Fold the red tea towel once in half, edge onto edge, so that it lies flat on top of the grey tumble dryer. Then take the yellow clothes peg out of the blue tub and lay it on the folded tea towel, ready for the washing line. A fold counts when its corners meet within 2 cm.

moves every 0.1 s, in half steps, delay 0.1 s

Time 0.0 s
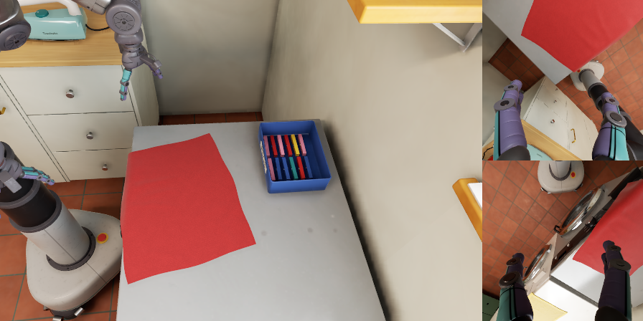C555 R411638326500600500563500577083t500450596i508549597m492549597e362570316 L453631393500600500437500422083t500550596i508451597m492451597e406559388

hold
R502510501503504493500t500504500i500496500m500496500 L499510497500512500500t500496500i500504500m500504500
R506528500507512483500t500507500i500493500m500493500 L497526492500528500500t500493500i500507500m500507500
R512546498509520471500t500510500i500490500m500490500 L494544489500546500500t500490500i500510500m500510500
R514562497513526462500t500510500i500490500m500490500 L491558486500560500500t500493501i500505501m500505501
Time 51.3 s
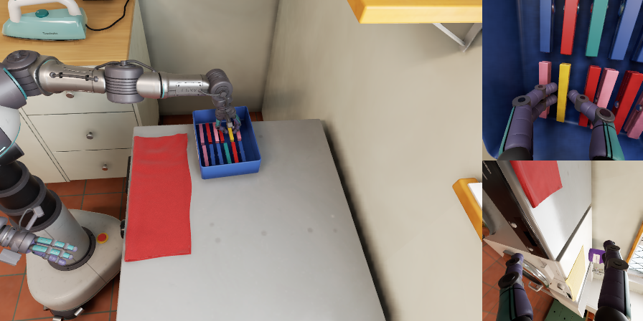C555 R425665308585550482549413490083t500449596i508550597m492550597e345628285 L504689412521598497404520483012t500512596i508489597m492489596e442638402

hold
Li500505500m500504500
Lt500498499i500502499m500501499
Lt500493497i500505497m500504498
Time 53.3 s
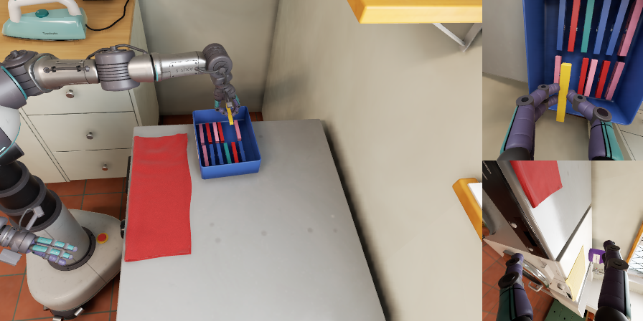C555 R425665308585550482549413490083t500449596i508550597m492550597e345628285 L503671412521598497404520483006t500509596i508492596m492492596e440628401

L470498473499502502500
L451498455500502504500
L434498444500502506500e455458424
L426500436500504506500e444460424
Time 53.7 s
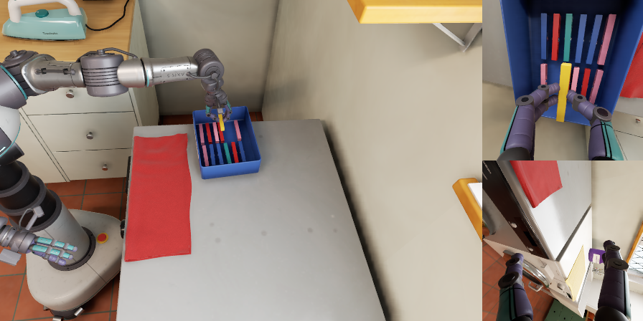C555 R425665308585550482549413490083t500449596i508550597m492550597e345628285 L496671405518598497403518484006t500509596i508492596m492492596e436624392

L425500434500504506500e440470429
L425506434500502506500e440478435
L427514434500502506500
L433524437500504506500
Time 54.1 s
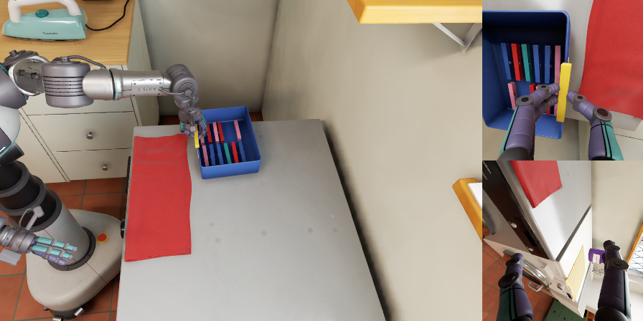C555 R425665308585550482549413490083t500449596i508550597m492550597e345628285 L480672390514599496402513486006t500509596i508492596m492492596e424617376

L438534439499504508500
L441540442499502508500
L442542445500502506500e460500476
L451538450498502506500e470488490
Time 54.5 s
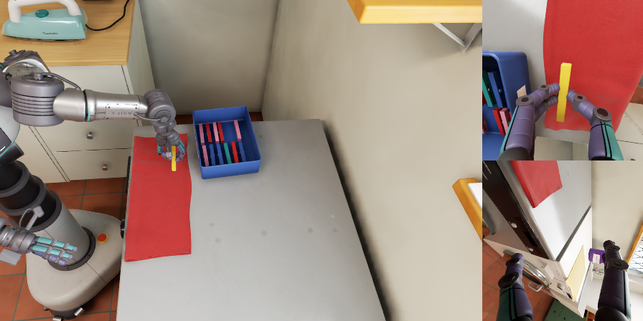C555 R425665308585550482549413490083t500449596i508550597m492550597e345628285 L466679377509600495401508488006t500509596i508492596m492492596e413618366

L460530460498502506500e482486497
L475524475e493490501
L488522487e503496503
L495520496e507500503
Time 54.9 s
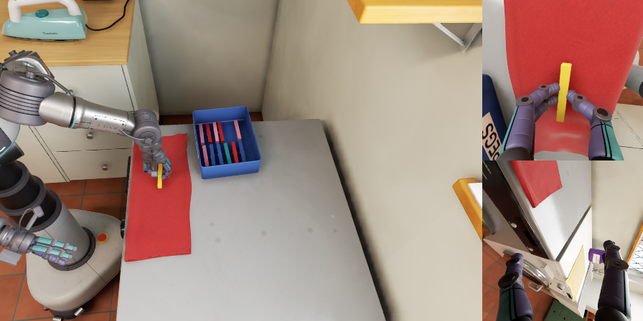C555 R425665308585550482549413490083t500449596i508550597m492550597e345628285 L459686370506600494401505489006t500509596i508492596m492492596e409615364

L498518499e509502504
Le507502503
hold
L500500500
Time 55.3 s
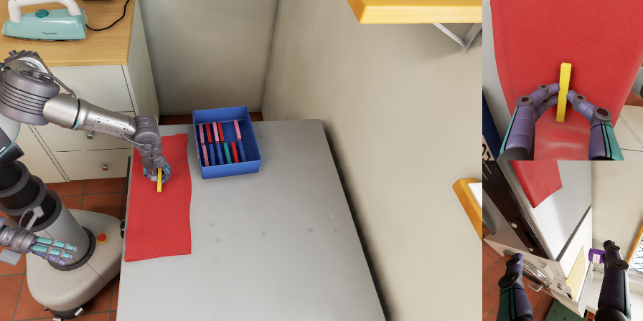C555 R425665308585550482549413490083t500449596i508550597m492550597e345628285 L459689369506600494401505489006t500509596i508492596m492492596e410616365

hold
Lt500492497i500506498m500506498
Lt500497499i500502499m500502499
Lt500501500i500499500m500499500
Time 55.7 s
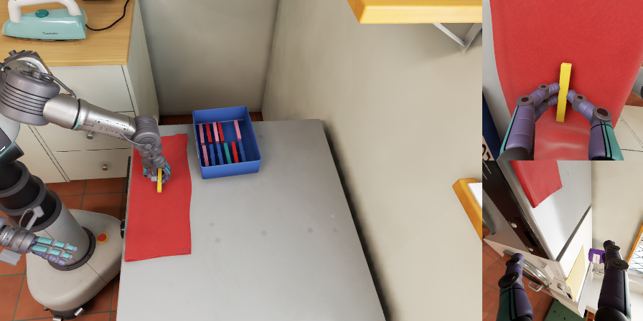C555 R425665308585550482549413490083t500449596i508550597m492550597e345628285 L459689369506600494401505489006t500509596i508492597m492492596e410616365

hold
Lt500501500i500499500m500499500
Li500499500m500499500
Lt500503500i500497500m500497500
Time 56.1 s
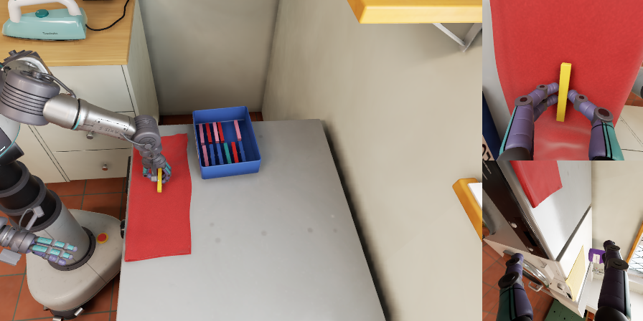C555 R425665308585550482549413490083t500449596i508550597m492550597e345628285 L459689369506600494401505489010t500511596i508490597m492490597e410616365

hold
Lt500502500
Li500498500
L499496502t500501500m500498500
